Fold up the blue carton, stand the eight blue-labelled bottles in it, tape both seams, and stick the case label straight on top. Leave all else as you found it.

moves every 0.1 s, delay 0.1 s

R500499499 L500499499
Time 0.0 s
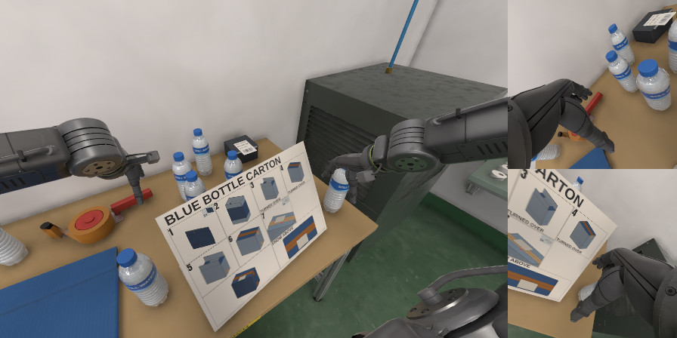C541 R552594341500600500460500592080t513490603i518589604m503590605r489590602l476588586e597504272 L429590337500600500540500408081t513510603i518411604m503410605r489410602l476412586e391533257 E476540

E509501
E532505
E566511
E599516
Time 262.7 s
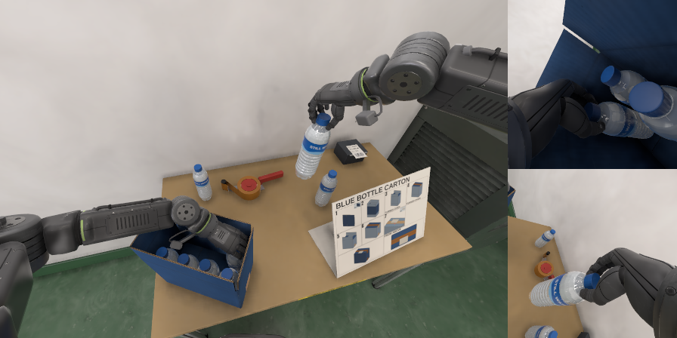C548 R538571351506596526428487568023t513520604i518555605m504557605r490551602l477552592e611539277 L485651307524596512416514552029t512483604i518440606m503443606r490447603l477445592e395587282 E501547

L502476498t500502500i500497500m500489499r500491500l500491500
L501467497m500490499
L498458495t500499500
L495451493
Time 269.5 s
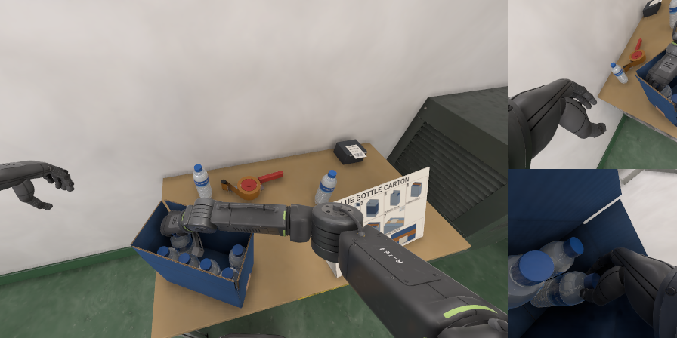C548 R440651321487596523401486504022t513520604i518555605m504556605r490551602l477552592e539597296 L393592314500600500478500403036t512485604i518436606m504436605r490436603l477434592e371545219 E501547

R500502501t500509498i499495498m500496498 Lt500506500i500495500m500495500r500494500l500494500
R500502501t501500500i500501500m501500500 Lt500511500i500489500m500489500r500488500l500489499
Rt500499500m501501500r500501500l500501500 Lt500515500i500486500m500486500r500486500l500487498
R500502500t500499500i500502500m500502500r500502500l500502500 Lr500490499
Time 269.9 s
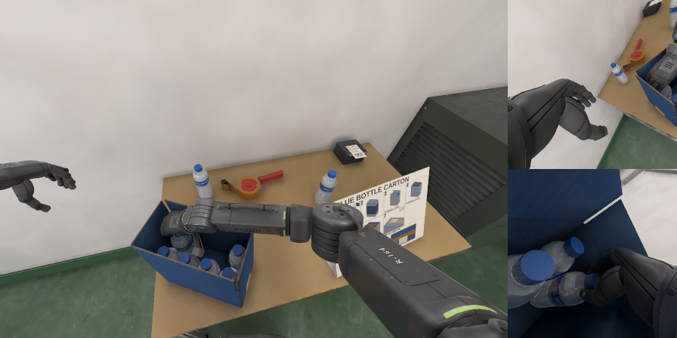C548 R439651321487596524401486503025t513519604i518556605m504556605r490551602l477552592e539597296 L393592314500600500478500403052t512492604i518428606m504428605r489427603l477426591e371546219 E501547

Rt500499500i500502500m500503500r500503500l500503500
R500501500t500498500i500503500m500504500r500504500l500504500 Lm500498500
R500496500t500493500i500509500m500511500r500509500l500510500 Lr500499500
R499488500t500487499i500514500m500517499r500514500l500518500
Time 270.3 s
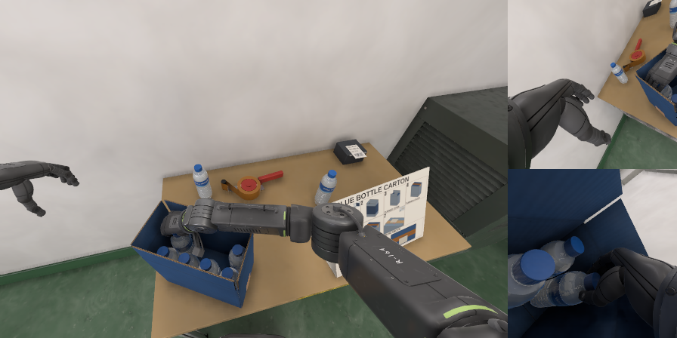C548 R440651321487596524401486504029t513516605i518559605m504557605r490555602l477556592e539597296 L393592314500600500478500403067t512501604i518421606m504421605r489420602l477420590e371546219 E501547

R499477499t500484500i500517500m499525499r500518500l499519499
R499466498t499488500i500514500m499526499r500515501l500515497
R501458494m498524497r500513500
R502450491i499503500m498522496l501504498
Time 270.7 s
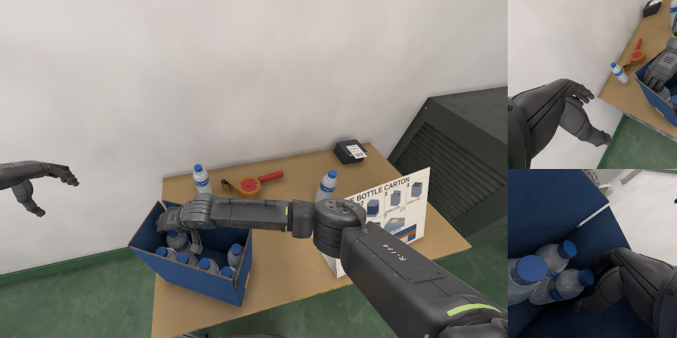C548 R440644320488596523401487504063t513500605i518578605m504574605r490575603l476578591e541595297 L393592314500600500478500403068t512501604i518421606m504420605r489420602l477420590e371545218 E501547

R503443489m498519496l501501500
R505440489 L501500500
R513440494500502500500m499505499 L504503504
R525445500500504500500m500501500l500501500e521474513 L510507510501501501500
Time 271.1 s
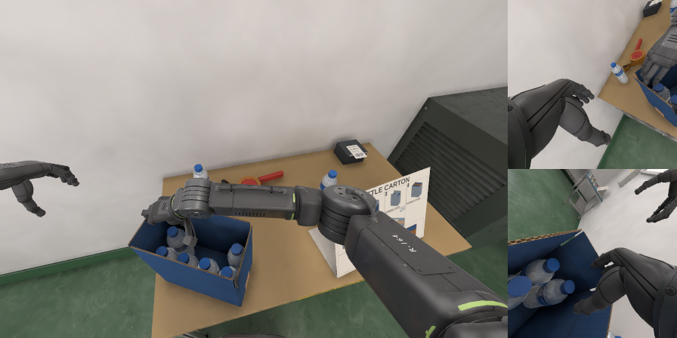C548 R441626318488596523401487504075t512499604i517579605m502594602r490580603l477580590e544589300 L393592314500600500478500403068t512501604i518421606m504420605r489420602l477420590e372545219 E501547

R544466512499509499500m501490503e537482509 L518513521502503502500
R561488524499513499500m501487503 L525519531502504503500
R572504532499516499500m501488503 L529523538502505503500
R576511536499517498500 L530525541503505503500
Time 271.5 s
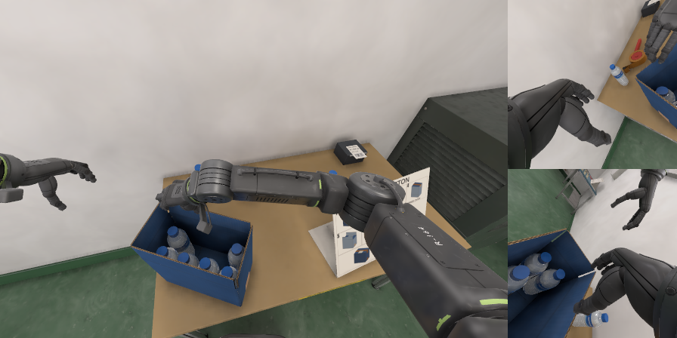C548 R455616322490597524402487514070t512499604i517579605m503584604r490580603l477580590e554584304 L398597322498600501475500403068t512501604i518421606m504420605r489420602l477420590e370548226 E501547

R577513536499517498500 L530526541503505503500
R577514536499517498500 L529526540503505503500
R577514535499517498500 L530526540503505504500
R577514535499517498500e550496480 L530525541503505504500
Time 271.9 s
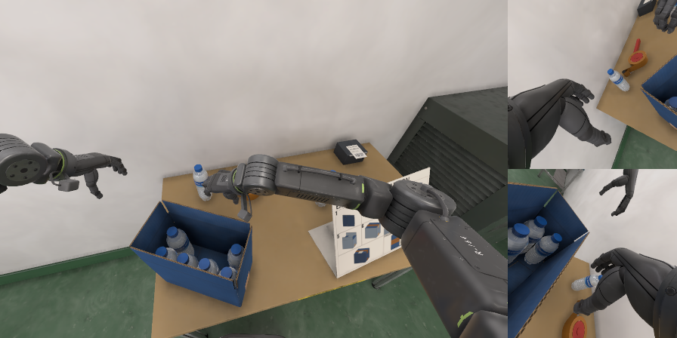C548 R480621334496597524406488533068t512499604i517579605m503580605r490580603l477580590e574585299 L407606335495600503469502405068t512501604i518421606m504420605r489420602l477420590e370554242 E501547

R577514536499517498500e546494480 L531525541503505504500
R577514536500517498500e541493480 L530526541503505503500
R576514536500517499500 L530526541504505503500
R576514536500517499500 L529526541504505503500
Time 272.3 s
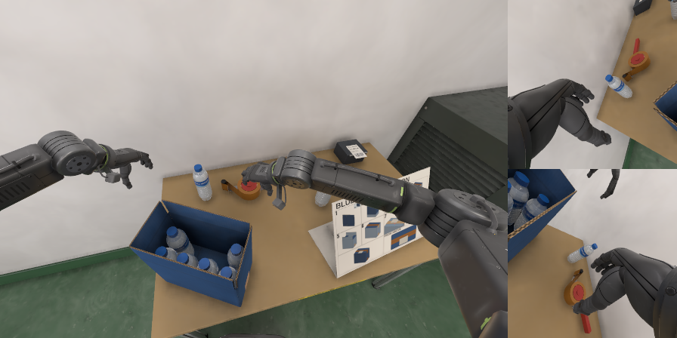C548 R505626346503597524414490550068t512499604i517579605m503580605r490580603l477580590e589583292 L417614349492599506463503407068t512501604i518421606m504420605r489420602l477420590e373562258 E501547

R576514536499517499500 L530525541504505503500e525521544
R576514535499517499500 L530525541503505503500e528519544
R576514536500516498500 L530525541503505504500e531518543
R576514536500517498500 L529526541503505504500e534518541
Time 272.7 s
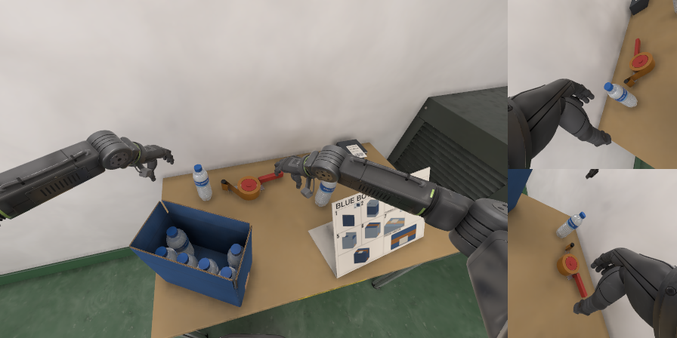C548 R530631358508597521425491566068t512499604i517579605m503580605r490580603l477580590e599582285 L426623363489599510458504409068t512501604i518421606m504420605r489420602l477420590e381570273 E501547

R576513536500517498500 L529526541504505504500
R575513535500517499500 L529525541504505503500
R572513534500516499500 L528525539504505503500
R568512532500515499500 L526523537503504503500
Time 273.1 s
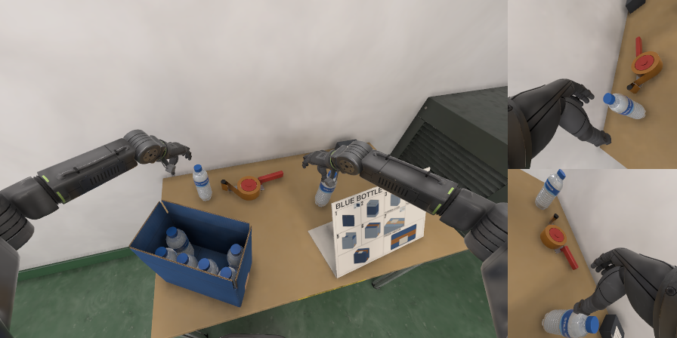C548 R554635370513597519439493579068t512499604i517579605m503580605r490580603l477580590e603580282 L436632377486598513452505412068t512501604i518421606m504420605r489420602l477420590e392575285 E501547

R557510527500513498500 L522520531503504503500
R545508521500510498500 L517515524
R527504513501507499500 L510509514502502502500
R513501505
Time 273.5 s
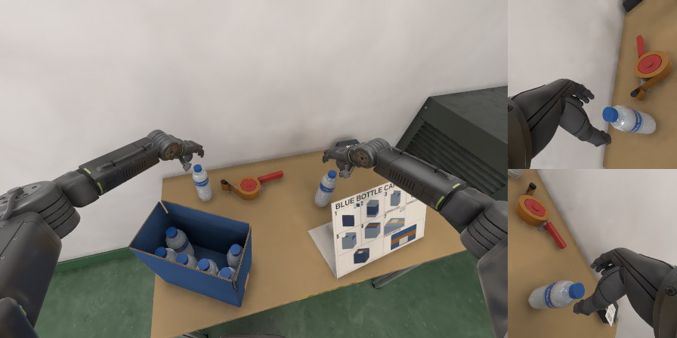C548 R573639379516597516450494587068t512499604i517579605m503580605r490580603l477580590e602580283 L443639387484597516449506414068t512501604i518421606m504420605r489420602l477420590e404580294 E501547

L501500501
hold
hold
hold
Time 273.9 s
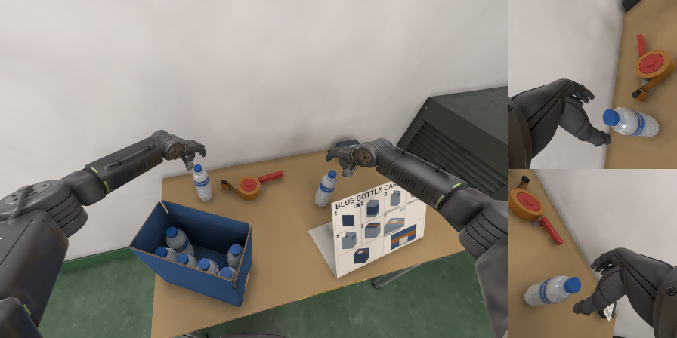C548 R575639380517597516452493588068t512499604i517579605m503580605r490580603l477580590e601581283 L443639388483597517448506415068t512501604i518421606m504420605r489420602l477420590e407580296 E501547

hold
R499499499
R498499499 L499499499
hold
R498499499
hold
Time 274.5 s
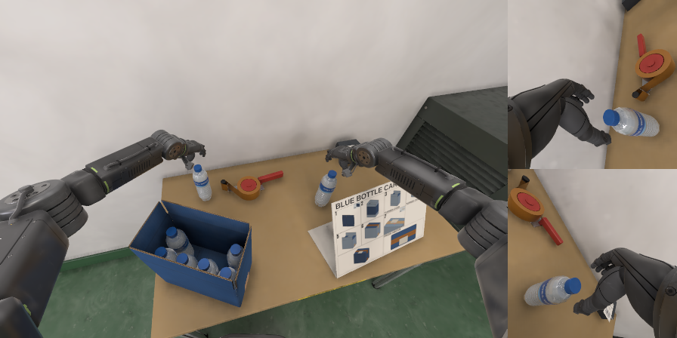C548 R575639380517597516452493588068t512499604i517579605m503580605r490580603l477580590e601581283 L443639388483597517448506415068t512501604i518421606m504420605r489420602l477420590e407580296 E501547

hold
hold
R500509498t500506500i500495500m500495500r500495500l500495502 L499508498t500494500i500504500m500505500r500506500l500505502
R500518498t500511500i500489500m500489500r500490500l500489502 L499518497t500488500i500510500m500511500r500511500l500510502
R500526499t500512500i500489500m500488500r500489500l500488501 L499526497t500488500i500510500m500512500r500512500l500511502
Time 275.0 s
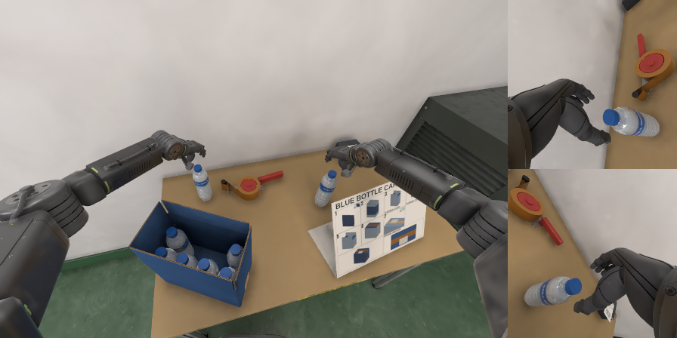C548 R575641380517597516452493588062t512502605i517576606m503577606r490577603l477577591e601581284 L443641388483597517448506415062t512498604i518424606m504423605r489423602l477423591e407581296 E501547

R500527499t500511500i500489500m500488500r500489500l500489500e489508506 L499527498t500488500i500510500m500512500r500512500l500511500
R500526499t500511500i500489500m500488500r500488500l499490500e488509506 L499526498t500489500i500511500m500512500r500512500l500511500
R500524498t500510500i500488500m500488500r500488500l500490500 L499524498t500490500i500512500m500512500r500512500l500510500
R500516498t500510500i500494500m500494500r500494499l500496500 L500516498t500491500i500506500m500506500r500505500l500504500
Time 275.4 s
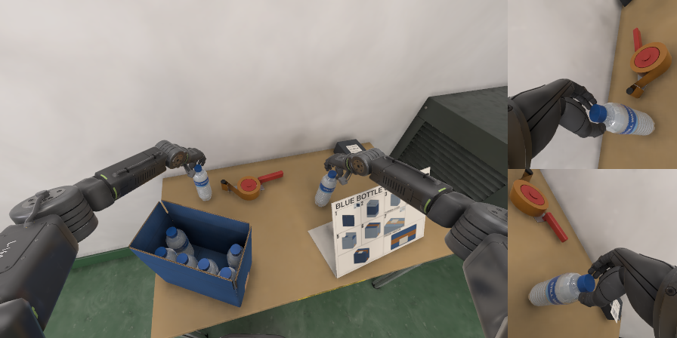C548 R575650380517597516452494588032t512516605i517561606m503561606r490562603l477561592e598584284 L443650388483597517448506415032t512483605i518438606m504439606r489439602l477438592e410585295 E501547

R499508498t500499500i500498500m500499500r500493500l500495500 Lt501500500i500504500m500499500r500504500l500504500
Rt502512497i500492498m500497498 Lt502489497i499509498m500504498r500504500l500505500
Rt503525491i500485495m500492497 Lt503476491i499516495m500509497
Rt504534485i500480493m500490496 Lt504466484i499521492m500512495
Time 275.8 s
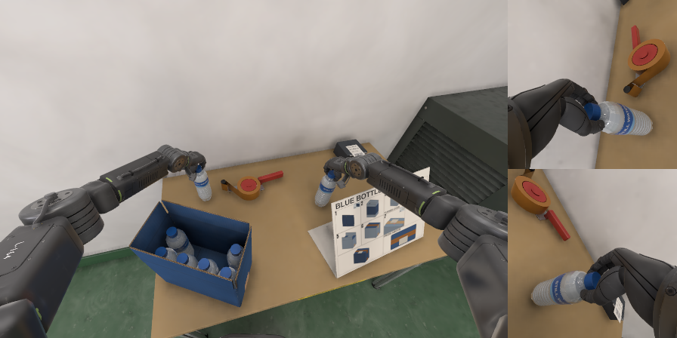C548 R575653380517597517452493588024t512521604i517558606m503557605r490554603l477555592e596586285 L443653388483597517448506415024t513479604i518442606m503442605r489446602l477445592e412586296 E501547

Rt504531486i499480493 Lt504468485m501511496r500501500
Rt505533485i499477492m501486495r500496500l500497500 Lt503468485i499522492m501514495r500503500l500502500
Rt505531486 Lt503469486
Rt504529488i499478493m501487496 Lt502472488i499521493m501513496
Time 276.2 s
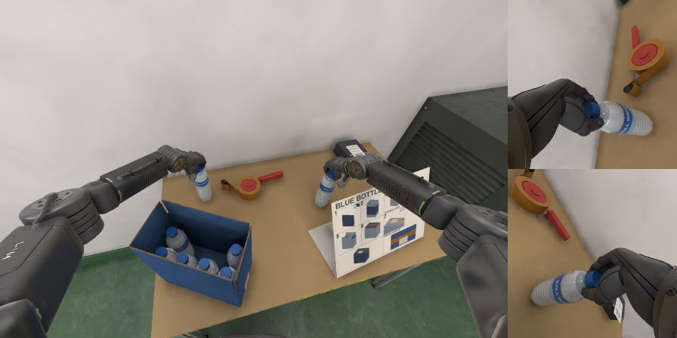C548 R575653380517597517452493588021t512523604i519557605m503557605r490551603l477553592e596586285 L443653388483597517448506415021t513476604i518442605m503442606r489449602l477447592e412587296 E501547

Rt503526490i497482494m501489496 Lt502474490i499519494m501512496
Rt503522492i497485495m500491496 Lt501478492i499517495m501511496
Rt503517495i498487496m500492497 Lt501481493i500515496m501510496
Rt503514496i498489497m500493497 Lt500483494i500514496m501509496
Rt502513497i499490498 Lt500485496i500513497m501509497
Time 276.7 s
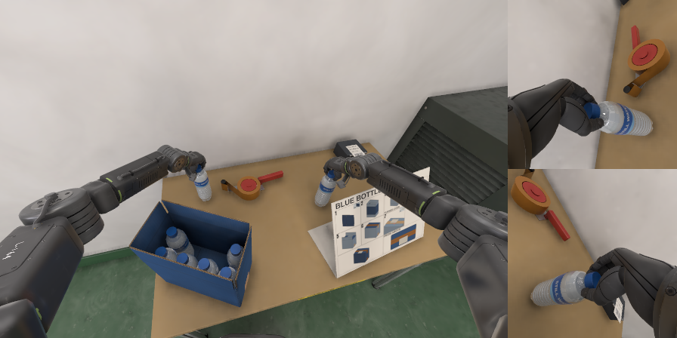C548 R575653380517597517452493588022t512522604i519556605m503557606r490549603l477552592e596586285 L443653388483597517448506415022t513477604i517442606m503443606r489450602l477448592e412587296 E501547

Rt502512497i499491498 Lt500484495
Rt503515496i499490497 Lt500481494i499513496
R500495499 L500494498
R500483499t503516496i499490497 L500483498t500482495i499512497
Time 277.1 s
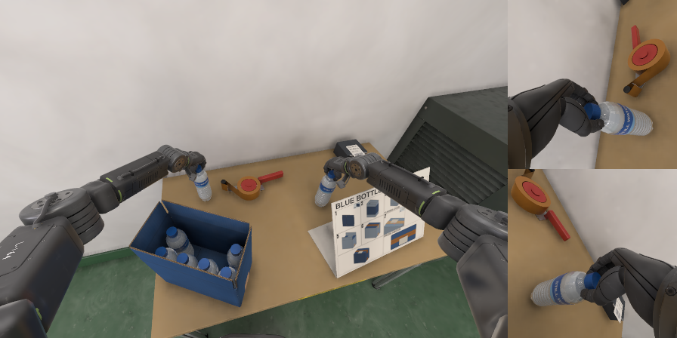C548 R575653380517597517452493588023t512521604i518556606m503556606r490549603l477552592e596586285 L443653388483597517448506415022t512478604i518443606m503443606r489450602l477448592e412587296 E501547

R500467499t503519494i499488496m501492497 L500466499
R500448498t501520493i499487496 L500449499e484476501
R499434496 L500434497
R499425496t501521493 L500425496t501484495i499510497m501507497
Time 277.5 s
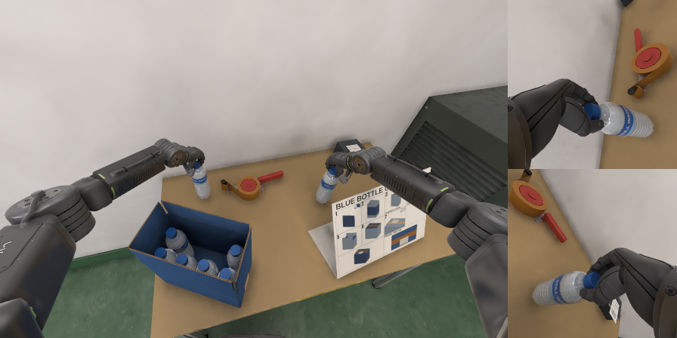C548 R575645380517597516452494588022t514521604i517556605m503556605r490549603l477552592e599582283 L443645387483597517448506415023t512479604i518444606m503443606r489450602l477448592e408583294 E501547

R499420497e513467501 L500420497t501485496i499509497
R499418498t500520494 L500419498
R499421498t500519494 L501419496500501500500m500507497
R497426497499499500500i500488497 L503419493500504500500t501483495i499510497
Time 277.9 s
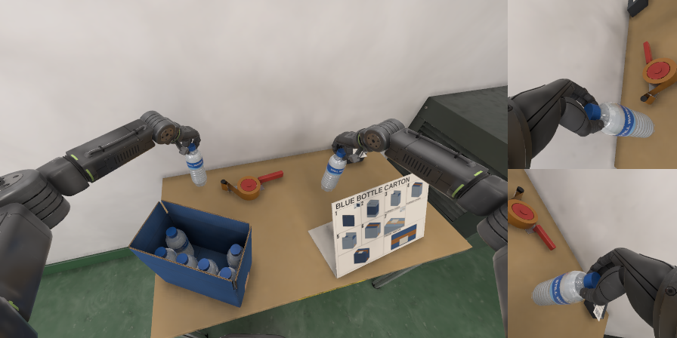C548 R575621380517597517452493588022t514521604i517556605m503556605r490549603l477552592e605573282 L443621388483597517448506415023t512479604i518444605m504443606r489450602l477448592e402572295 E501547

R495436494t500518495 L507418486499508500500t502481494m500508497e493467500
R493448492500498500500t500517495m501493497 L512419478499514500500t502480494i499511497e493467499
R488461488500497500500t500516496i499489497 L518422468499520501500t502479494i500512497e493469498
R484471485500496500500t500515496i499490497m501494498 L522427459499525502500t502479493e492472496
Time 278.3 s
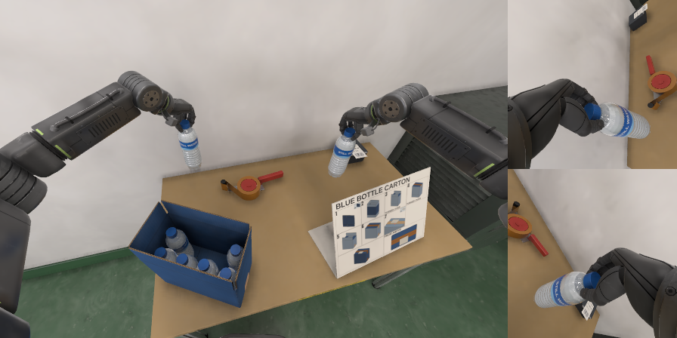C548 R574600379517597516452494587022t513521604i518556606m503556605r490549603l477552592e607565282 L445595385484597518442506419022t512479604i518444605m503443606r489450602l477448592e399562294 E501547

R478476480500494500500i499491497 L525437450499530502500t501480494
R472475475500493500500t500514496 L526452442499534502500t501482494i498512496
R465472470500491500500t500515496 L526469435499536502500t501483495i498511497
R460469466500490500500t500517495i499490497m500493497e502488499 L524483429499537502500t501484495i499510497
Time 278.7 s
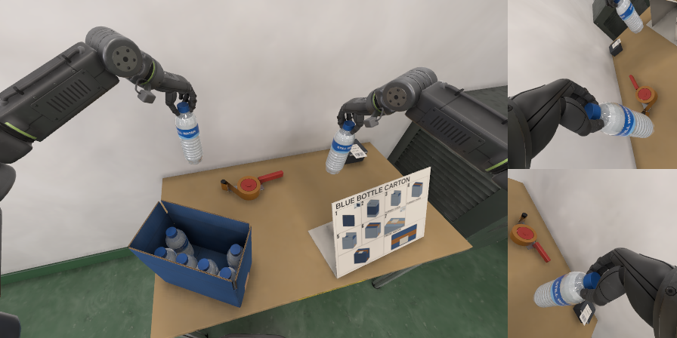C548 R567591374516597517447494584023t513521604i518556605m504556606r490549603l477552592e608562281 L452574370488597522420504440022t512478604i519443606m503443606r489450602l477448592e394554292 E501547

R457467464500489500500t500519494i499488496e500487501 L522492425498537501500e483497481
R456467463500489500500t501520494m500492497e498487503 L520496422498538500500t500485495m501507497e483497480
R458469465500489500500e496490505 L517498419498538499500t500485496e483498480
R462471468499490500500m501492497e495490507 L515498417498537499500e483501480
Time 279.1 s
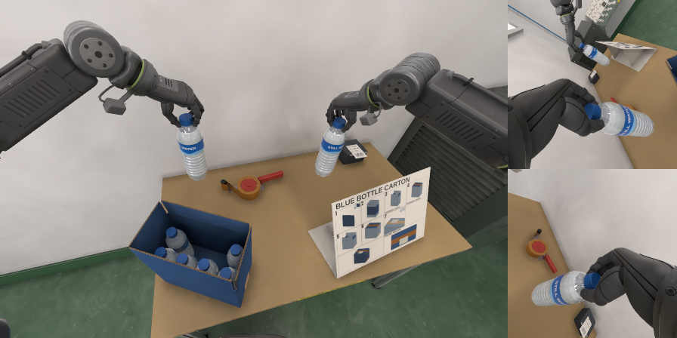C548 R554582363514597520437494578022t512521604i518556605m503556606r490549603l477552592e609558281 L460571348496597525403501478023t512479604i518444606m503443606r489450602l477448592e388553285 E501547

R468475473499492501500e494491507 L513498418497536498500t501482495i499510497m501508497e485503481
R475480478499494501500e494492506 L510498420497534497500t501481494e487504482
R481484483500495500500 L508498428497531497500t501480494i499511497e489504485
R486488487500496500500 L506498439497525497500m500508497e492503488
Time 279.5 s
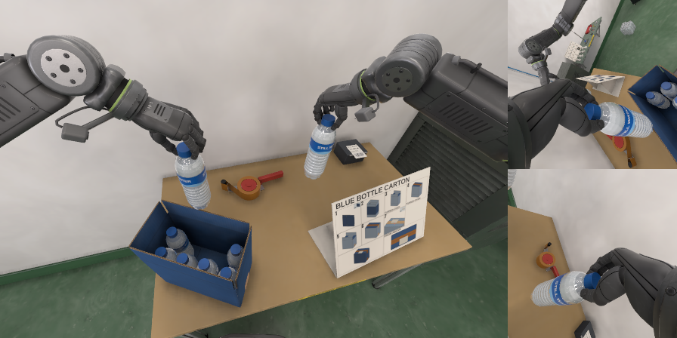C548 R543574355512597520430494571022t512521604i518556605m504556606r490549603l477552592e608555283 L465571321507597523402503518023t512479604i518444605m504443606r489450602l477448592e383554278 E501547

R491491491t501519495i499489497 L504499457498518498500
L503499475
L502499489499505499500
Rt501517495i499489497m500493497 Lt501482495i499510497
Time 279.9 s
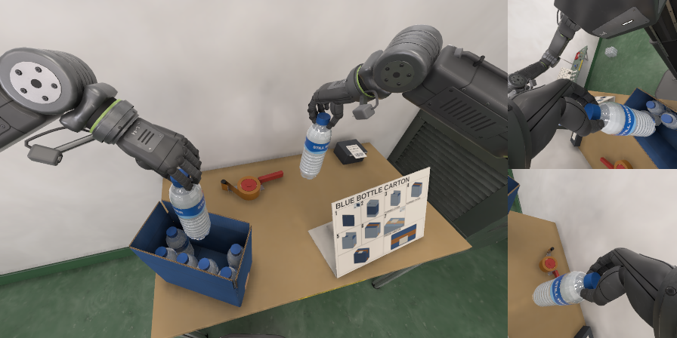C548 R539571352511597521428494569022t512521604i518556605m504556606r490549603l477552592e607554284 L466571306514597520409505540022t512479604i519444606m503443606r489450602l477448592e380555275 E501547

R500498498t501516495
Ri499490497
Rt501515496m501493497 Lt501483495
hold
